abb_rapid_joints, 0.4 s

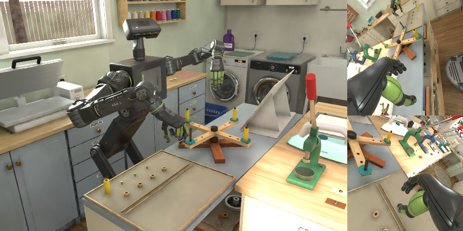R joints 65 71 -44 98 88 -76 -3, 496 -364 160, -2 2 -100, 89 45 0, 35, tips 15 22 124, 23 72 125, 7 72 125, -10 40 66, -21 39 60. L joints 102 91 -76 125 121 -77 -24, 317 289 205, -1 0 -100, -46 89 0, 72, tips 15 -3 124, 21 -90 125, 4 -90 126, -12 -91 121, -28 -93 108. Torso joints 404. Base. Camera 1088 -1209 663, -54 76 -36, 82 57 -2
T_ROB_R: MoveAbsJ [64.6,70.5,-43.9,97.6,88.0,-76.0,-3.2], vmax, fine, tool0;
T_ROB_R: g_MoveTo 34.8;
T_ROB_R: Set_thumb [15.2,21.8,124.4];
T_ROB_R: Set_index [23.4,71.6,125.4];
T_ROB_R: Set_middle [6.8,71.6,125.4];
T_ROB_R: Set_ring [-9.9,40.3,66.1];
T_ROB_R: Set_little [-20.9,38.7,59.9];
T_ROB_L: MoveAbsJ [101.8,90.8,-75.9,124.8,121.0,-77.5,-24.2], vmax, fine, tool0;
T_ROB_L: g_MoveTo 72.2;
T_ROB_L: Set_thumb [15.2,-3.2,124.2];
T_ROB_L: Set_index [21.1,-90.4,125.3];
T_ROB_L: Set_middle [4.2,-90.3,125.5];
T_ROB_L: Set_ring [-12.4,-91.4,121.4];
T_ROB_L: Set_little [-28.1,-92.9,107.9];
Set_torso [404.4];
Set_base [0.0,0.0,0.0];

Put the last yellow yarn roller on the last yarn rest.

T_ROB_R: MoveAbsJ [56.8,83.3,-41.5,96.5,99.0,-70.5,-15.6], vmax, fine, tool0;
T_ROB_R: g_MoveTo 35.0;
T_ROB_R: Set_thumb [14.5,21.3,124.4];
T_ROB_R: Set_middle [6.8,71.5,125.4];
T_ROB_R: Set_ring [-10.0,40.1,65.8];
T_ROB_R: Set_little [-20.6,38.6,60.0];
T_ROB_L: g_MoveTo 71.9;
T_ROB_L: Set_thumb [15.2,-3.1,125.0];
T_ROB_L: Set_index [21.2,-90.3,125.8];
T_ROB_L: Set_middle [4.3,-90.4,125.5];
T_ROB_L: Set_ring [-12.4,-91.1,121.2];
T_ROB_L: Set_little [-28.1,-93.1,107.9];
